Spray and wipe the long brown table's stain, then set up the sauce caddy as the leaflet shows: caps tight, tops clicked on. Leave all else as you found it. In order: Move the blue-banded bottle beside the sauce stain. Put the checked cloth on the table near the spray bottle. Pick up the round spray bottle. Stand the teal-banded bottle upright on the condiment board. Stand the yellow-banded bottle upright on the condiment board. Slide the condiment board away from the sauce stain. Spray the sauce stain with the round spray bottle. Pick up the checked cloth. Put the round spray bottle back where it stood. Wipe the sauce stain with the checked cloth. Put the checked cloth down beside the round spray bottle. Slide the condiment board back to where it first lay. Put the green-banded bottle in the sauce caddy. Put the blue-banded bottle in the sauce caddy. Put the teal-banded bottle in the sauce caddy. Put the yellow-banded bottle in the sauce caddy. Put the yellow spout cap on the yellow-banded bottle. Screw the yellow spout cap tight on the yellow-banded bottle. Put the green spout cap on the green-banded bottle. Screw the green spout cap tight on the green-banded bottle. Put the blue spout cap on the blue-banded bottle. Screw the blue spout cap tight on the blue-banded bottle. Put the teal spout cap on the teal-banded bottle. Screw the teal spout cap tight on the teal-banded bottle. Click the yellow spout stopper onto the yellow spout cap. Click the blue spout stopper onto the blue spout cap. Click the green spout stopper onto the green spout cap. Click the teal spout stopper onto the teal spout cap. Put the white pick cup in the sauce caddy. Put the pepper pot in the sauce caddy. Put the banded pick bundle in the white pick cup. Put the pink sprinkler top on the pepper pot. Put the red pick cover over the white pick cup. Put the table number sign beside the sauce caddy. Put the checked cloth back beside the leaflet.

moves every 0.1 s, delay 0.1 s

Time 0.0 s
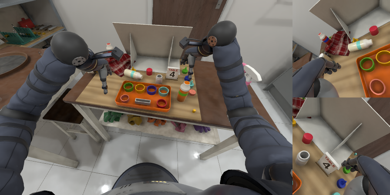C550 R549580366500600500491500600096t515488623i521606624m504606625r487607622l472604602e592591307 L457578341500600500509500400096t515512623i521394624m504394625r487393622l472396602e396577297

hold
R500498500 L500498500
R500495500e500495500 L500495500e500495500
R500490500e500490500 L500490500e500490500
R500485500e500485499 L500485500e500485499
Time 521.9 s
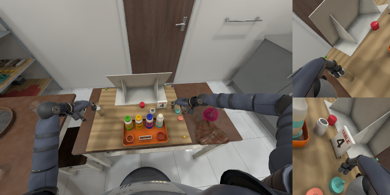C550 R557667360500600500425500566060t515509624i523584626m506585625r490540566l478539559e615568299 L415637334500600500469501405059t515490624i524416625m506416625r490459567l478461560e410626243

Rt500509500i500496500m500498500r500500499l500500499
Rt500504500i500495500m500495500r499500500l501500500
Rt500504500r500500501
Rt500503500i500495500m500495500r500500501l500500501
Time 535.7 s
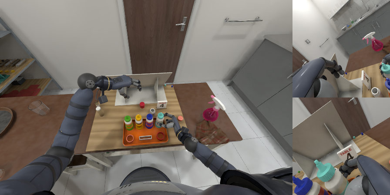C550 R522653334413536534537501593039t515518624i523571625m506572625r490543556l478542551e603618235 L486603348538591519418542461059t515491624i524416625m506416625r490459567l478461560e415616278

L570465466507529494500e509468539
L564471460505528496500e509464538
L557478457503526498500e510460536
L549485455501525501500e510457533
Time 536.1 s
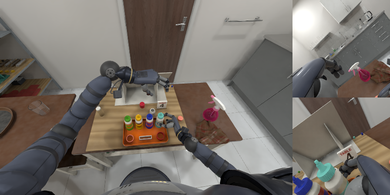C550 R522653334413536534537501593039t515518624i523571625m506572625r490543556l478542551e603618235 L517588334550586509413550501059t515491624i524416625m506416625r490459567l478461560e419602295

L540492457500522503500e510454530
L532499461499519505500e511452527
L524506466498516507500e510451523
L518512472497512508500e510449519
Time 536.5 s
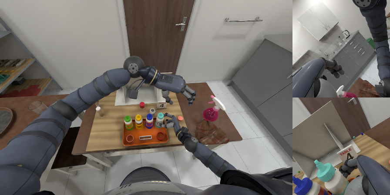C550 R522653334413536534537500593039t515518624i523571625m506572625r490543556l478542551e603618235 L534584316546589493416545530059t515491624i524416625m506416625r490459567l478461560e423582308

L511516481497508509500e508450514
L505518489498504511500e508451510
L500519497498501512500e509450507
L496519505499498511500e508450503
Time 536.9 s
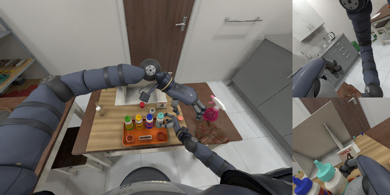C550 R522653334413536534537501593039t515518624i523571625m506572625r490543556l478542551e603618235 L539591307531594485415535539059t515491624i524416625m506416625r490459567l478461560e427561315

L492518513500495511500e507452500
L489516519501493510500e509457498
L486513523503492509500e507458495
L484510525504491509500e507463494
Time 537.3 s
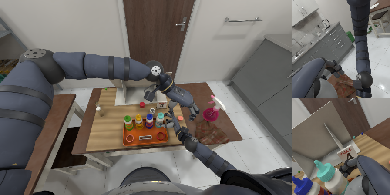C550 R522653334413536534537501593039t515518624i523571625m506572625r490543556l478542551e603618235 L536599312516598485408520534059t515491624i524416625m506416625r490459567l478461560e431541315

L483507527504491508500e507467493
L484505527504491507500e507469492
L484502527505491506500e506473492
L485500525505492505500e504477492
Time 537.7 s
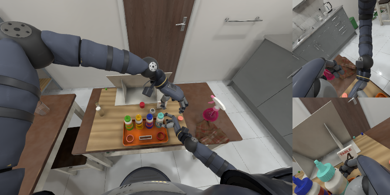C550 R522653334413536534537500593039t515518624i523571625m506572625r490543556l478542551e603618235 L528603323506599492403508522059t515491624i524416625m506416625r490459567l478461560e434526312

L486499521504493504500e505481493
L489498517503494503500e503485494
L492498512503496502500e502489495
L495499507502498501500e502493497
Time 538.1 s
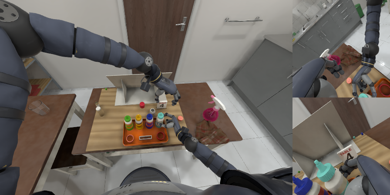C550 R522653334413536534537500593039t515518624i523571625m506572625r490543556l478542551e603618235 L522602333501600498401501511059t515491624i524416625m506416625r490459567l478461560e435518309

hold
L500499501500499500500
L500500500
hold
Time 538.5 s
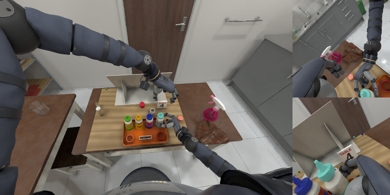C550 R522653334413536534537500593039t515518624i523571625m506572625r490543556l478542551e603618235 L521602335500600500400500509059t515491624i524416625m506416625r490459567l478461560e436516309

hold
hold
Rt502526494i499486497m500487496 L500504500500488500500
Rt502528493i499485496m500486495 L500509499500475500500
Rt502529492 L500510499500469500500
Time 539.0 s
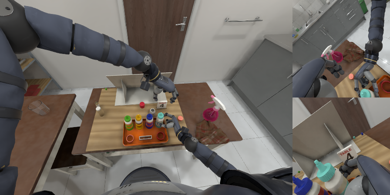C550 R522653334413536534537501593038t515518624i524571625m506572625r490543556l478542551e603618235 L521603335500600500400500502059t515491624i524416625m506416625r490459567l478461560e436514308

Rm499486495 L501510499500469500500
L501510499500469500500
L500510500501472500500
L499506500501482500500
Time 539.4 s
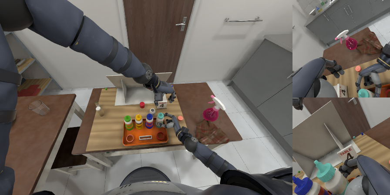C550 R522653334413536534537501593038t515518624i524571625m506572625r490543556l478542551e603618235 L521607335500600499410500457059t515491624i524416625m506416625r490459567l478461560e451502300

L499502500
Le500500500
L499500500500500501500e497501502
R500500500
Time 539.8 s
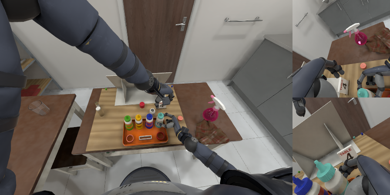C550 R522653334413536534537500593038t515518624i524571625m506572625r490543556l478542551e603618235 L521609335501600500418500443059t515491624i524416625m506416625r490459567l478461560e458499296

L501500499
hold
Le494503503
hold
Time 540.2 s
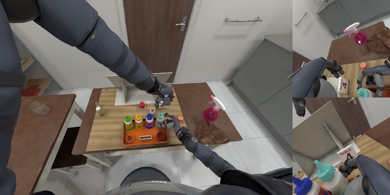C550 R522653334413536534537500593038t515518624i524571625m506572625r490543556l478542551e603618235 L521609335500600500418500443059t515491624i524416625m506416625r490459567l478461560e457499297

Le492504504
hold
L500500500e491504506
Le488507508
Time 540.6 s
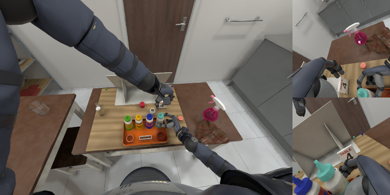C550 R522653334413536534537501593038t515518624i524571625m506572625r490543556l478542551e603618235 L521609335500600500418500443059t515491624i524416625m506416625r490459567l478461560e455500298

Le484509509
Le481512510
Le475517513
Le469524516
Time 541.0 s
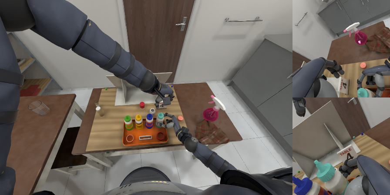C550 R522653334413536534537501593038t515518624i524571625m506572625r490543556l478542551e603618235 L521609335500600500418500443059t515491624i524416625m506416625r490459567l478461560e448504302

Le466532518
Le467537517
Le469541515
Le473545513
